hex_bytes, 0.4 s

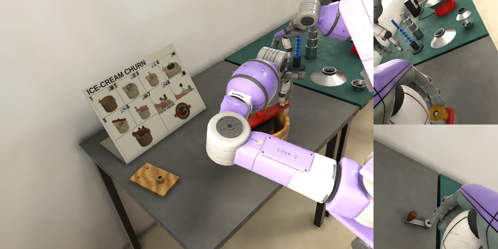R 288 596 1130, 0 100 0, -42 0 91, 47, tips 15 16 124, 24 77 125, 7 78 125, -10 40 66. L 233 616 869, 0 100 0, -45 0 -89, 19, tips 15 -31 123, 24 -65 125, 5 -65 125, -10 -43 56. Base. Camera 1557, -9 61 79, 99 14 0

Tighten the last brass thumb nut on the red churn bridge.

8008008008008008008318008008008008008008008008008008008007FB7FE7FF7E97F284BF4F7F884C8247F97DC8037FD7D5811800800800800800800
